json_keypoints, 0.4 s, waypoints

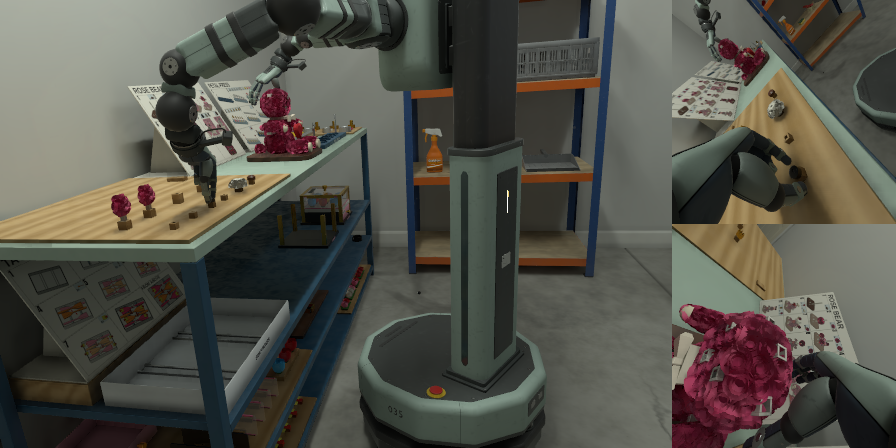R 690 14 967, 20 -4 -98, 22 98 0, 81, tips 12 -10 103, 18 89 104, 4 89 105, -11 90 102. L 205 577 813, 0 0 -100, -70 71 0, 15, tips 12 -20 104, 13 -59 106, 6 -36 62, -8 -34 56. Base. Camera -676 1108 1026, 67 -68 -28, -72 -69 -7
{"right": {"points": [665.8, 19.2, 1084.7, 679.1, -34.8, 967.1, 700.9, 63.4, 967.5], "thumb": [12.2, -10.4, 102.9], "index": [17.7, 88.7, 104.0], "middle": [3.6, 89.4, 104.9], "ring": [-10.8, 90.2, 102.0]}, "left": {"points": [205.4, 576.4, 933.4, 193.2, 589.2, 813.5, 217.7, 564.2, 813.4], "thumb": [12.4, -20.0, 104.4], "index": [12.9, -58.6, 105.7], "middle": [5.7, -36.5, 62.0], "ring": [-8.4, -33.8, 56.0]}, "base": [0.0, 0.0, 0.000]}

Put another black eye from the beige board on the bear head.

{"right": {"points": [667.3, 19.8, 1085.0, 680.0, -34.3, 967.4, 702.1, 63.8, 967.5], "thumb": [12.6, -9.7, 103.4], "index": [17.8, 89.4, 103.9], "middle": [3.7, 89.5, 105.4], "ring": [-10.7, 90.3, 101.8]}, "left": {"points": [206.3, 577.3, 931.6, 194.3, 589.9, 811.6, 218.4, 565.3, 811.6], "thumb": [12.5, -21.1, 103.9], "index": [12.9, -58.7, 105.7], "middle": [5.6, -36.4, 62.0], "ring": [-8.4, -33.4, 55.1]}, "base": [-0.1, -0.4, 0.000]}
